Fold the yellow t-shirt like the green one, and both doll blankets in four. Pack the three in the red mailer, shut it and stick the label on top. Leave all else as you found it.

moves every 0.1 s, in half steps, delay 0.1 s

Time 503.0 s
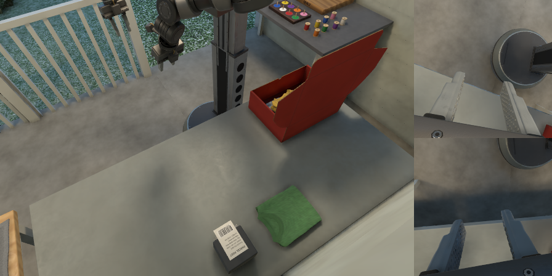C555 R395655507515597481578500563045e354566570 L450655446475592531578500563045e519567401

B483500499
B496500503
B501500510
B501500519
B500500526
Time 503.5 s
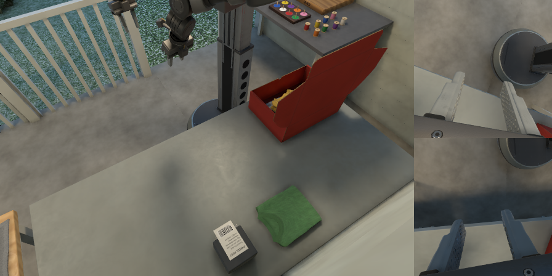C555 R400656511516597481578500563045e361566575 L455656450475592531577500563045e527567407

R509496502 B500500534
B500500540
R501500498 L501500498 B500500546
R497502497500498500500 B500500552
B500500558
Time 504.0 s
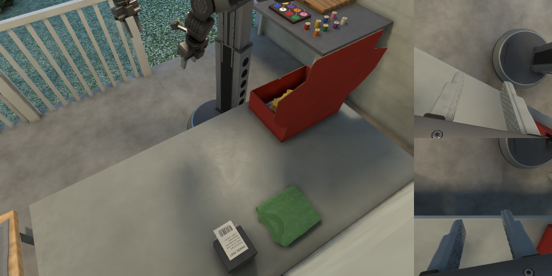C555 R408656499518597483569500572045e360566556 L471656445472592527569500573045e546567411

B500500563
R506498501 B500500568
L504500501 B500500574
B500500577
L502500500 B500500580
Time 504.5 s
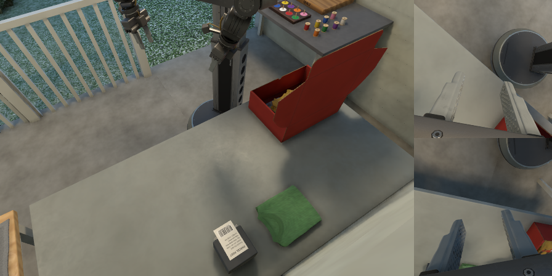C555 R425656478521597488549500587045e365566522 L498656440466592520550500587045e580567425

B500500583
B501500584
B501500586
B500500587
B500500586
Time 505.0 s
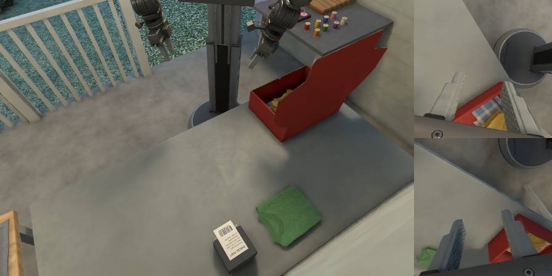C555 R453656457524597495521500598045e383566482 L535656444462592509521500598045e617567454

B500500586
B500500585
B500500584
B500500580
B500500575
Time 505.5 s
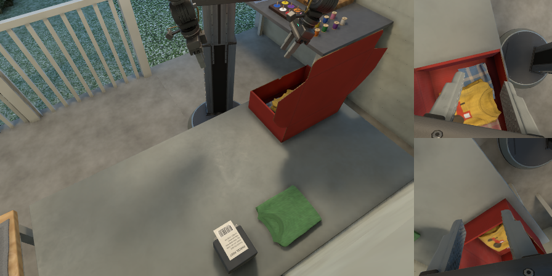C555 R487656446524597503489500599045e413566448 L569656459461592496490500599045e644567494

B500500572
B500500568
B500500563
B500500557
L498500500 B500500550
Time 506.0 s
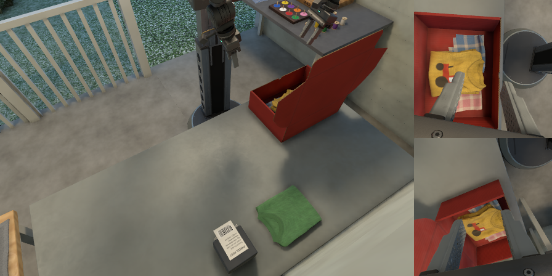C555 R517656446523597509464500593045e444566428 L593656479463592486465500594045e656567532

R498500499 L498500499 B500500544
B501500538
R496500499 B501500530
B500500522
L498500499 B500500515
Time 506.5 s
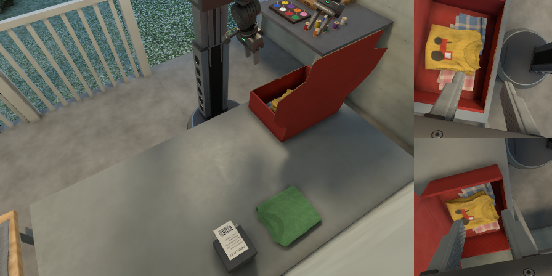C555 R534656449521597512450500587045e465566421 L604656493466592481451500587045e658567555

R496498501500502500500
hold
R498500499
hold
hold
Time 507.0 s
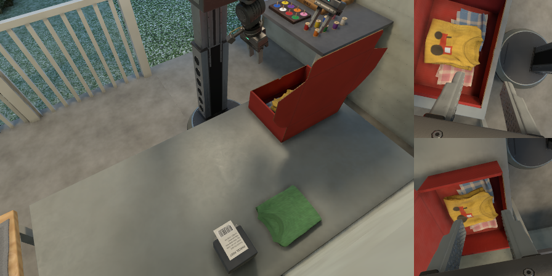C555 R537656450521597513449500586045e469566419 L606656496466592480448500586045e658567559

L500500500
hold
hold
R500500500
hold
hold
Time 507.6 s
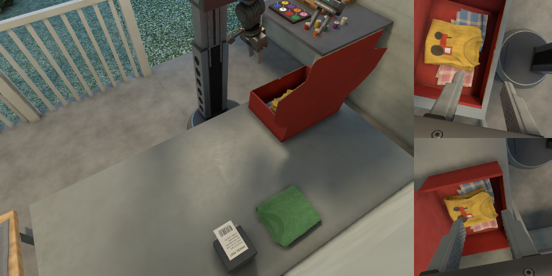C555 R537656449521597513449500586045e469566419 L605656495466592480448500586045e658567559

R501500496 L517500504
R501500487 L539500509499500502500
R501500479 L567500513
R504500472 L583500513497500505500e516532560
R507500468 L591498512497500505500
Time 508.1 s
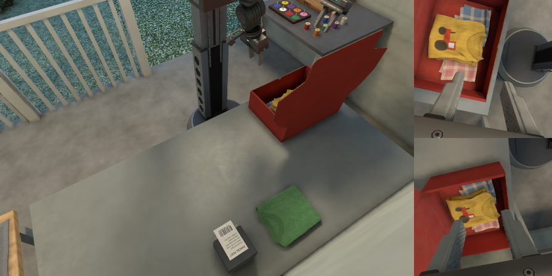C555 R537656447521597513449500586045e468567419 L614656497465591479449500586045e660569565

R508500463 L590500508497500505500
R509500459 L588500500499500504500
R508500457 L585500495499500504500
R512500454 L582498489499500504500e501510498
R516498455500502500500 L577500486497500503500e502514491
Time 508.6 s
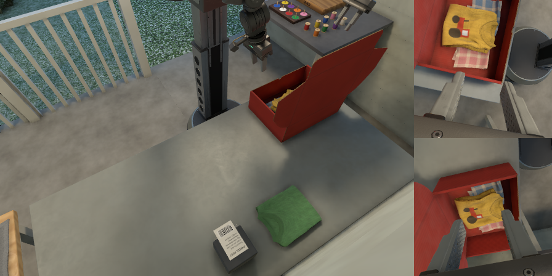C555 R539656437521597513449500586045e467568419 L637656498461589478449499586045e662574574

R518498455 L576500482497500503500
R518500453 L573500479497500503500
R519500450 L570500473499500504500
R519500448500500500500 L565500470499500504500
R521500448 L560500466497500503500
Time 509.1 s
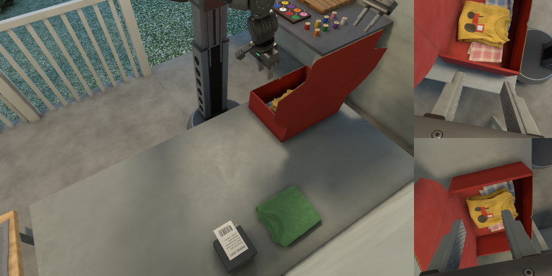C555 R544656425521597513449499586045e470568419 L655655492457587476449498586045e662575568

R525502447 L559502462497500503500
R528504444500500500500 L559506455
R529506440 L560510449499500502500
R532508433 L559516443499500502500
R533508431 L558516439497500503500
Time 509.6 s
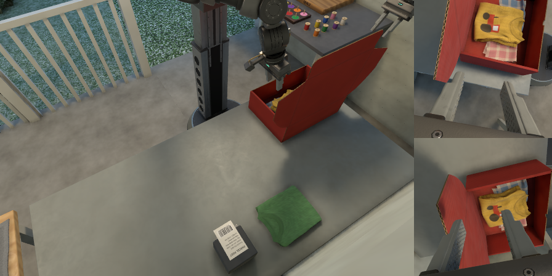C555 R550657411520597514449499586045e478570420 L670657482454585474449499586045e658577550

R528508442 L545512446499500502500
R523506458 L532510460499500502500
R512502479 L516506480
L505502495
L500498502500500498500
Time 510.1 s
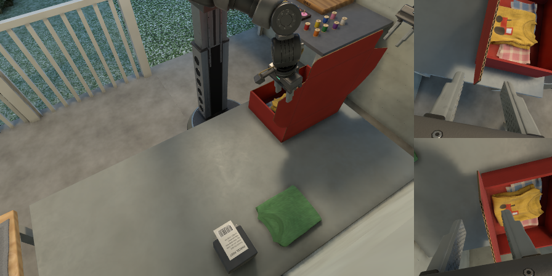C555 R556658400520597514449498586045e489573422 L679659471452584474450498586045e650588529

R499498502
hold
R501506498500500500497 L497504497500500500497
R502512500 L493512496
R503522503500500502491 L488520494500500500490
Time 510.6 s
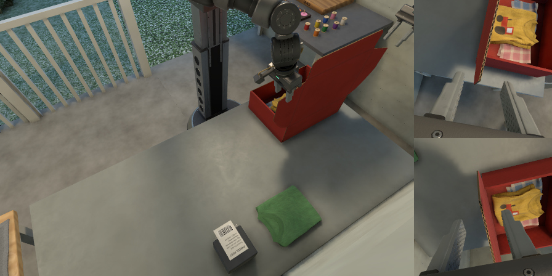C555 R556659400520597513449499586042e489573422 L678660471453584474450499586042e650588528

R503532505 L482528492500500500494
R505540505500502500494 L476534487500500500495
R507542503 L476538485
R507542504500500500491 L478538487500500500488
R507542504500500500500 L476538487
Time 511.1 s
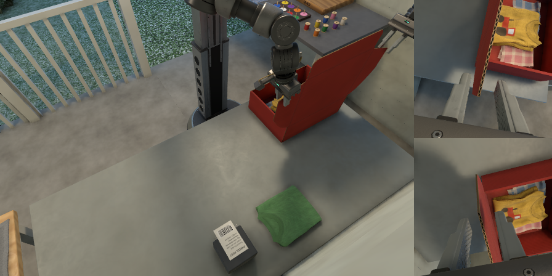C555 R557667401520597513450498587023e491578422 L673667469452584474450498586023e650591528

R508540506500500500495 L479534490500500500495
R505530505 L484526493
R505520505 L490516494
hold
R500502500
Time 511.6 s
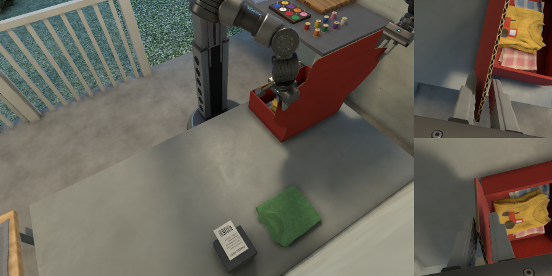C555 R559675402520597514450498586016e493584422 L670674466452584474450498587016e649595528

hold
hold
R500500500500500500497 L500500502500500500497
hold
L498500500
R498498500500500500497 L498500500500500500497
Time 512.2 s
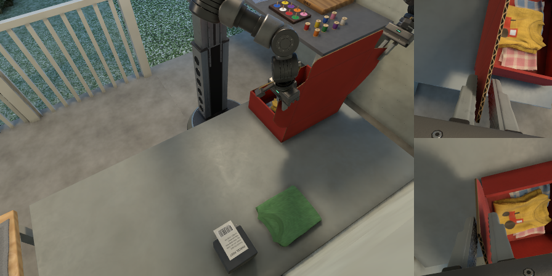C555 R559675402520597513450498586013e493584422 L670674466452584474450498587013e649595527

hold
R500498500500500500497 L500498500500500500497
R500500502
R500500502500500500497 L500500500500500500497
L500500500
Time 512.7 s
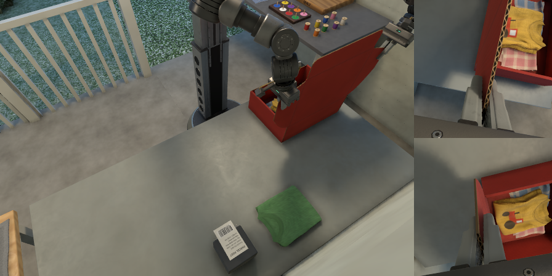C555 R559675402520597514450498586004e493584422 L669674466452584474450498587005e649595528

hold
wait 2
R500500500500500500506 L500500500500500500506
R499500502500504500500 L499502502500496500500
R497500507500508500500 L497502507498490500500
R494500512500514500500 L494502510498484500500
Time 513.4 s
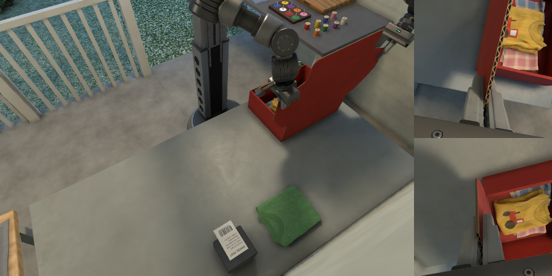C555 R559675402520597513451498587002e493584422 L669674466453584474449498586003e649595528

R493500514500520500500 L493502512500478500500
R494500518502526500500 L491502514500474502500
R494500520502528500500 L489502515500472502500
R495500522502530500500 L487502515500470502500
R495500522502530500500 L485502516500470502500
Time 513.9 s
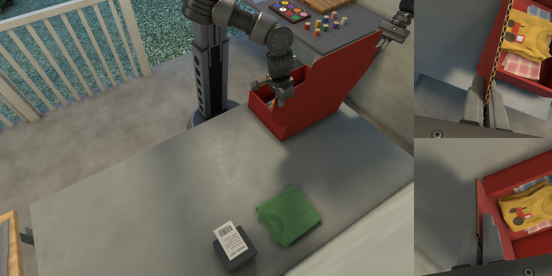C555 R557675406522597508467499594003e487584420 L667674469459585465434499575003e657593543

R495500524502530500500 L483502516499468502500
R497500523502532500500 L483500514499468502500
R500500525504532501500e491496498 L483500514500468502500
R499500523504530501500e496498499 L484500512500470502500
R500500525502530500500 L482500510499470502500
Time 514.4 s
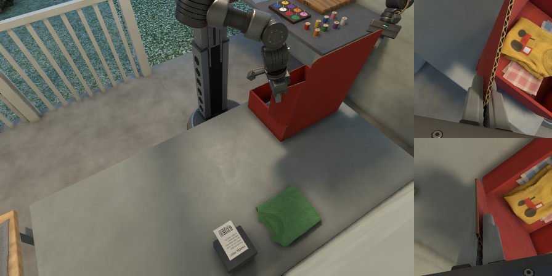C555 R556675411524597502492500600003e483585419 L664674473470585456417500556003e662596560

R502500524502530500500 L481500508499470502500
R502500524502530501500 L481500508499470502500
R503500522502528501500 L483500506500474502500
R504500518502524501500 L485500506500476502500
R503500514502518501500 L486500503500480502500
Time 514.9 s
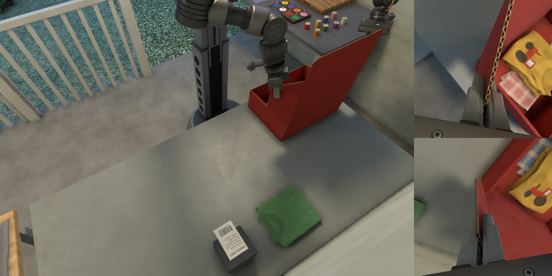C555 R556675417524597496518500598003e483586418 L659674475482585450406500533003e664598570

R502500510502514501500 L490500502498486500500
L494500501
hold
hold
hold
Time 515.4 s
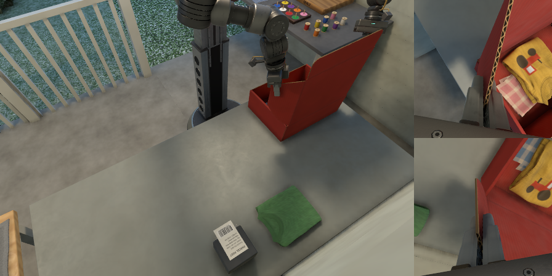C555 R557675418523597494527499596003e484586419 L658674476487585448403500523003e664598572

R499498506502506501500 L494500499499494502500
R501498512502514501500 L490500500499488502500
R504498518502522501500 L484500502499480502500
R507498521502528501500 L480500503499476502500
R509498522502530501500 L478500503499472502500
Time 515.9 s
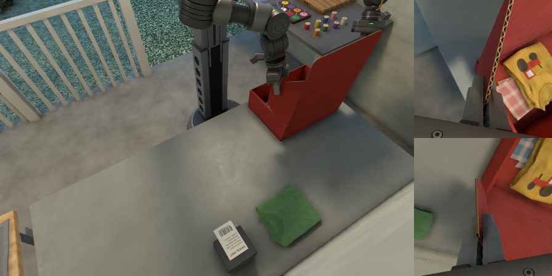C555 R557675421522597492537499593003e485586419 L656674476492585447401500513003e664599573

R511500522502530501500 L478500501500472502500
R511500522502530501500 L477500499500470502500
R513500522502530500500 L479502497500470500500
R513500520502530500500 L479502497498470500500
R515500519502530500500 L479502497498472500500
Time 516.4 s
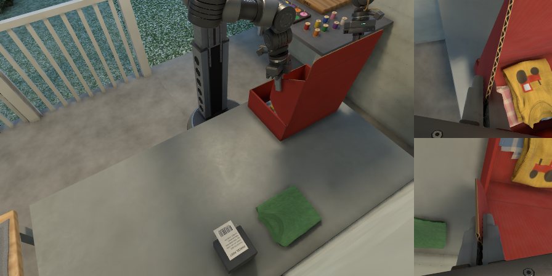C555 R560675426519597487560499580003e491587421 L651674476506585447401500488003e664599571

R517498519502530501500 L480502494498472500500
R518498516502530501500 L480502494500472500500
R518500516502528500500 L480502492500472500500
R518500514502528500500e537488518 L479502490500470500500
R518500514502528500500e540476522 L479502490500470500500
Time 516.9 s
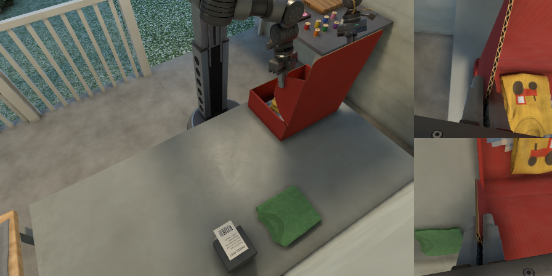C555 R564675430515597482579500561003e499588424 L646674475520584450407500462003e663600563

R520498514502528500500 L481502490500472500500
R517498512502528500500 L483502490500474500500
R517498510502526500500e531492519 L485502489500476500500
R514500507502520500500e527484518 L488502491500480500500
R512498506500516500500e522488515 L490502492500484500500
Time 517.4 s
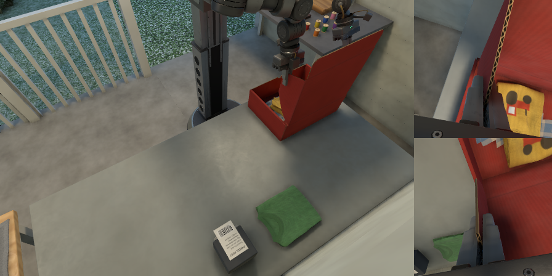C555 R568675432510597480591500541003e508585429 L642674472531584456419500441003e659598549

R507498504e510492508 L495502495500492500500
hold
hold
hold
hold
R500500502500500498500 L499504502
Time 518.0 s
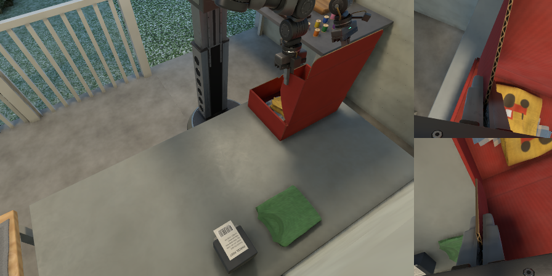C555 R569675433508597479593500536003e511583432 L641674472534584458422500437003e657598544

R499502504497500497500 L495504505498500499500
R498502509 L494506508495500497500
R496502509495500497500 L494506510495500497500
R494502510495500497500 L494506510495500497500
R494504510495500497500 L494506510495500497500
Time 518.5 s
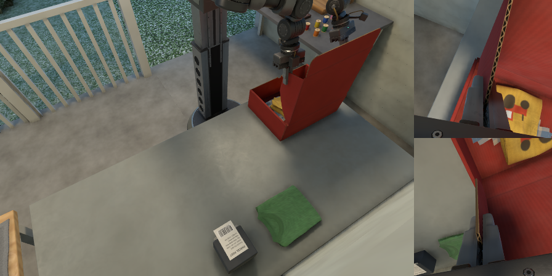C555 R569676434510596476593499536003e511583431 L640674473535582455422499437003e658599545

R494504510497500497500 L494506510495500497500
R496504509497500497500 L494506510495500497500
R496504509497500497500 L494506510495500497500
R496502509495500497500 L494506510495500497500
R494502510495500495500 L494506510495500497500
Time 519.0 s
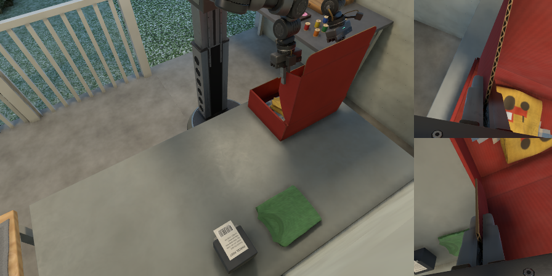C555 R567677436513595471593498536003e511584431 L639676475538579452423498437003e658601546

R494502510 L494506510495500497500
R496504509495500495500 L494506510495502497500
R496504509495500495500 L494506510495500497500
R496504509495500495500e505496503 L494506510493500497500
R496502509495500495500e508488506 L496506507493500497500
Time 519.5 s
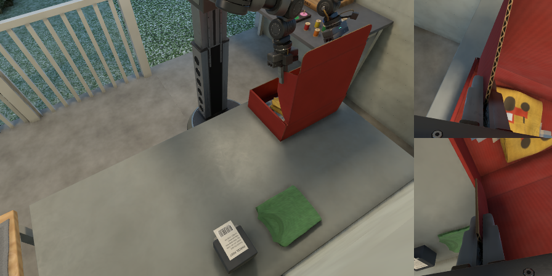C555 R566678438515593467593498536003e512585432 L637677477539576448422497437003e658603547

R496502509495500495500e510490508 L496506507495500497500
R496504509495500495500e508492506 L494506508495500497500
R496504509495498495500e508492506 L496506507495500497500
R496504509495498495500 L496506507493500496500
R496504509495500495500 L496508509
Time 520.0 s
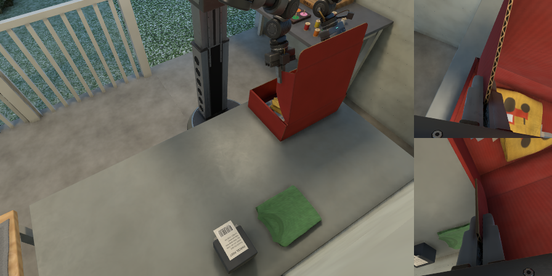C555 R565680440518591463593497536003e514583434 L636678479541573445422497437003e658606549

R498504509495500495500 L496506509495500497500
R498504509495500495500 L496506509495500495500
R497504507495500495500 L496506507493500496500
R496504507495500495500 L496508507
R496504509495498495500 L496508507493500497500e498510509
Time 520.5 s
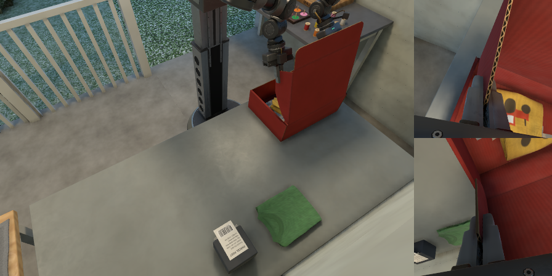C555 R564681442520589459593496536003e516584435 L635680481543569441422496438003e658609550

R496504509495500495500 L494508508493500496500e499508504
R496504509495500495500 L494508508e500512508
R496504507495500495500e513498511 L495508505495500497500e502514516
R496506507495500495500e516496515 L491508504493500497500e502510516
R498504509495498495500e516494515 L475512500494502499500e499476478
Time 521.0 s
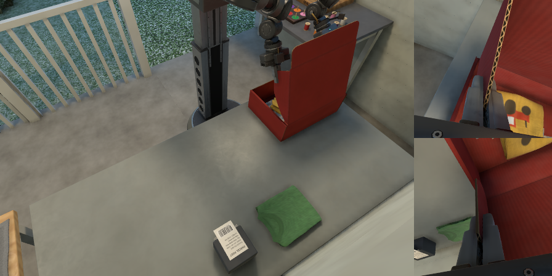C555 R563683444522586455593495536003e519585437 L634681483545564438422495438003e659611553

R498504509495498495500e518496514 L473514498494504499500e492424440
R498504509497498497500e514496515 L489508507497502497500e483392418
R499500496500500500506e498500499 L499500496500500500506e501504504
R503496497504498501500 Le506546534
R504498501
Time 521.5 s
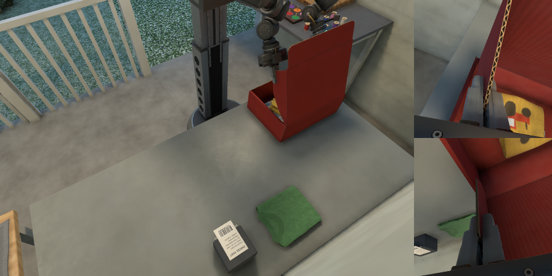C555 R562684444523584451594495535003e523584441 L632683483547561436423493437003e658601545

hold
hold
hold
hold
hold
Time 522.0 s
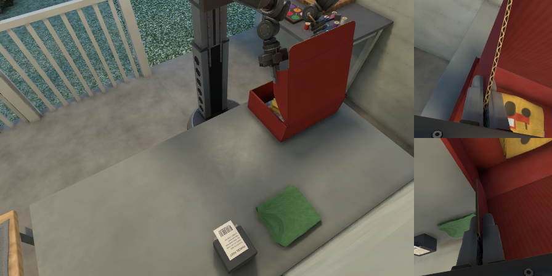C555 R562684444523584451593495536003e522585440 L632683483547561436423493437003e658607549

L498500499
hold
R503498505 L493502497e498490482
R502500508501496498500 L487506499498502500500e486452450
R500504508500496498500 L490506502498502499500e476430421
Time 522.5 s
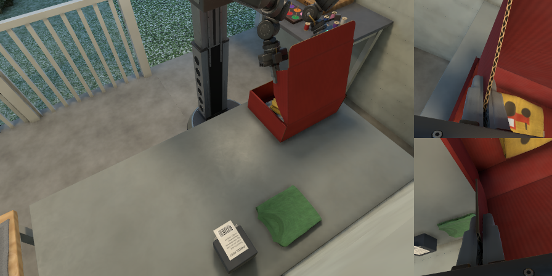C555 R562684445523584451593495536003e522585440 L632683484547561436423493437003e658606549

R498506511499496496500 L491508504497502497500e467436411
R498506509499498496500 L493508504497502497500e460454415
R498506511497498497500 L495508505495502497500e462476427
R498506511497498497500 L495508505495502497500e472498451
R498506511497496497500 L495508505495502495500
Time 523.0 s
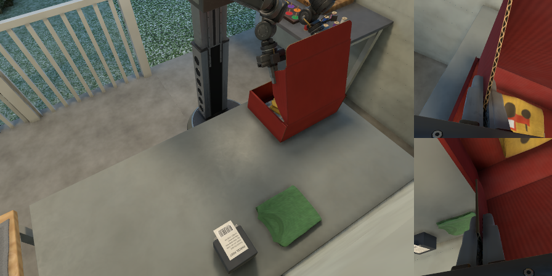C555 R561686446525582448593494536003e525587442 L631684485548557434423492437003e651595531

R498506511495496497500 L493508506
R498506511495498497500 L493508506495502495500e491524490
R498506511495498497500 L493508504495502497500e494528493
R498506511495498497500 L493508504495502495500e494526493
R496508511495496497500e516504517 L493508506495502495500e495526495
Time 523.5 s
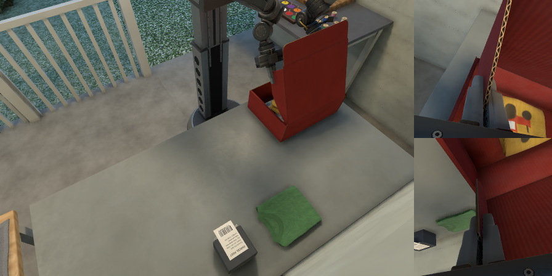C555 R560687448527579444593493536003e528590446 L631686487550553431422491438003e650599528

R498506509497496497500e517500519 L493508504495502497500e494524493
Le495516495
R501500506500498498500
L496502499500502498500
hold
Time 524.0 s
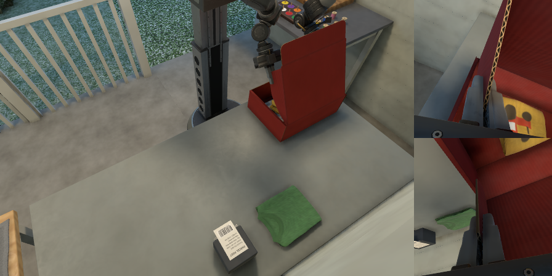C555 R560689449528577442593493536003e532590449 L630687488550550430422491438003e649604529

R502498501
hold
R502498501500496500540
R502498501500496500540
R502498501502496500540
R500498502502496500540
R501498504502498500540
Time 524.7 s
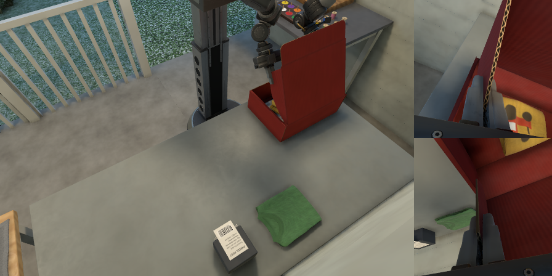C555 R560689449529577442593493536003e532591450 L630687488551550430422491438003e649604529

R500498502500498500540
R500498500500498500527
hold
hold
hold
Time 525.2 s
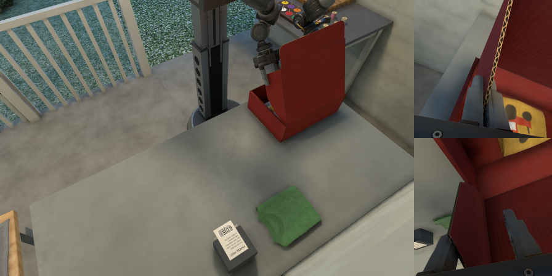C555 R560688449530577443592493538050e531590449 L630687488550550429422492438003e649604529

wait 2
R494484508
R488466517e516460523
R482446527e526430543
R479436532502500500497
R484434530511496504500
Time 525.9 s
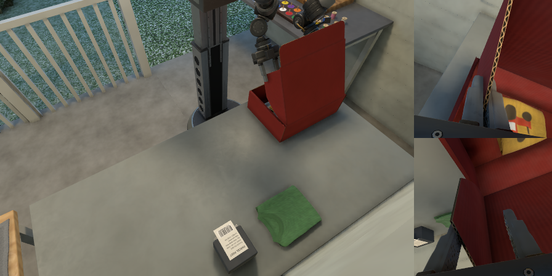C555 R558683452530577443592492538050e534583453 L630687487550550429422492438003e649604529

R494438526522492507497
R503444520530488507497
R509448521535484508500
R516446525534484506497
R523442528536484504500
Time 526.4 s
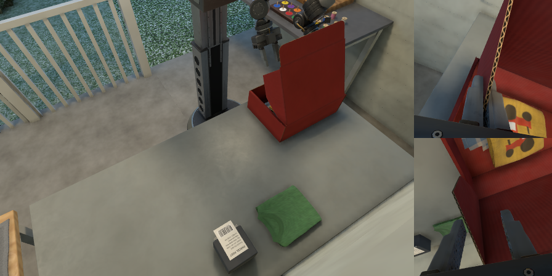C555 R557668458530587460589489543044e522567444 L630687488550550429422492438003e649604529

R533434527535486500497
R541428525534488496500e428470463
R550424527533490492497e443474474
R556428530533490492500e457484481
R563436531533490492497e474498486 Le499496496
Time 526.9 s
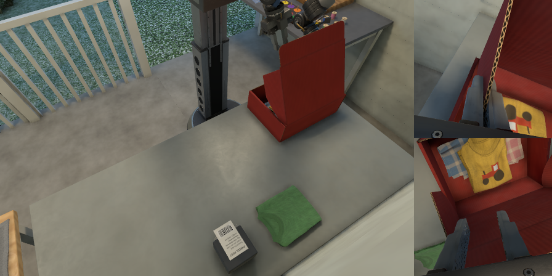C555 R565652465533594489584476548035e504559434 L629687488550550429422492439003e649604528

R566450528529492493500e492508492
R573460522523494495497e515512503
R580468516519494495500e530508514
R587474511516496496497e539510520
R590480508514496497500e547514524
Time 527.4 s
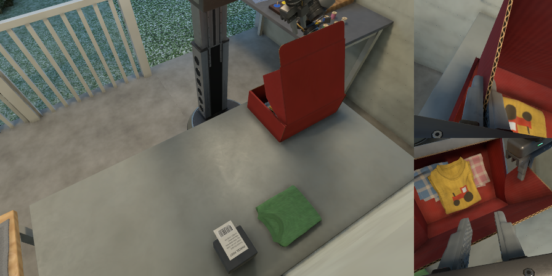C555 R582639471538592513579461547029e504560433 L629687488550550429422492438003e649604528

R587490504512498497497e551522525
R581500502509498496500e551522527
R574524499505498497497e552528529
R567542497
R554548496500500500497
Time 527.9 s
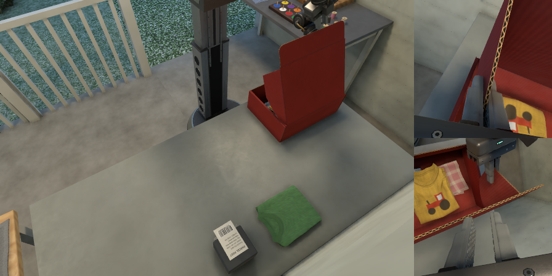C555 R603638472539589523577455545020e516564440 L630687488550550429421492439003e649603528

R538542495
R520526497500502498497
hold
R500500498500500498497
hold
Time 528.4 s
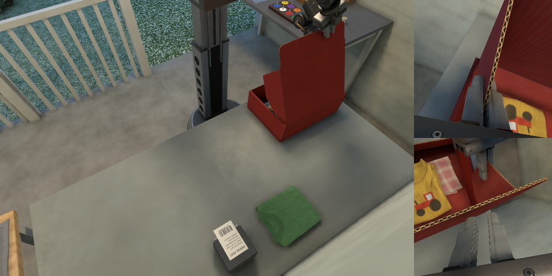C555 R612646472539589523577455544014e524571445 L630687488550550429421492439003e649603528

R500500498500500500497
hold
R500500500500500500497
R497504503
R496506507498500500500
